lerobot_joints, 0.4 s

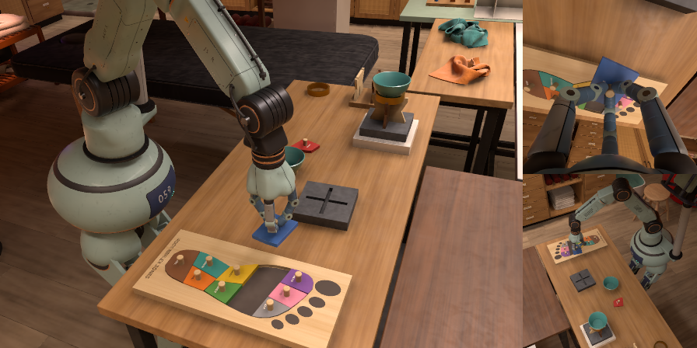R joints 24 25 103 5 45 -6, 444 -196 963, 1 1 -100, 93 -35 1, 6, tips 0 -11 145, 10 5 146, -9 5 146. Torso joints 287. Base. Camera 661 -844 1570, -28 77 -58, 95 30 -7
{"j1.pos": 23.7, "j2.pos": 25.5, "j3.pos": 102.9, "j4.pos": 5.0, "j5.pos": 44.7, "j6.pos": -6.3, "grip.pos": 4, "thumb_x.pos": 0.0, "thumb_y.pos": -11.5, "thumb_z.pos": 145.4, "index_x.pos": 10.1, "index_y.pos": 5.2, "index_z.pos": 145.8, "middle_x.pos": -8.9, "middle_y.pos": 5.0, "middle_z.pos": 145.6, "t1.pos": 287.2, "forward.pos": 0.0, "left.pos": 0.0, "turn_left.pos": 0.0}

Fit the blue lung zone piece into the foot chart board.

{"j1.pos": 30.9, "j2.pos": 28.7, "j3.pos": 98.3, "j4.pos": 5.6, "j5.pos": 46.3, "j6.pos": -15.3, "grip.pos": 0, "thumb_x.pos": 0.0, "thumb_y.pos": 2.3, "thumb_z.pos": 138.0, "index_x.pos": -8.5, "index_y.pos": -5.3, "index_z.pos": 133.2, "middle_x.pos": 9.8, "middle_y.pos": -4.4, "middle_z.pos": 133.6, "t1.pos": 287.2, "forward.pos": 0.0, "left.pos": 0.0, "turn_left.pos": 0.0}
